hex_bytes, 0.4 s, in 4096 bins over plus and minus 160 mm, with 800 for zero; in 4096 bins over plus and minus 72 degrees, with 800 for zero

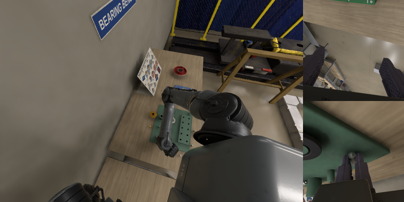R 56 870 144, -34 82 46, -81 0 -59, 10. L -114 525 -222, 33 76 -56, 52 35 78, 94. Base. Head -66 60. Camera 1764, 0 87 50, 100 0 0

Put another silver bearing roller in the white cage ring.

6DD6EF74286B80FA0AFF1800800800800800800000800800800800800
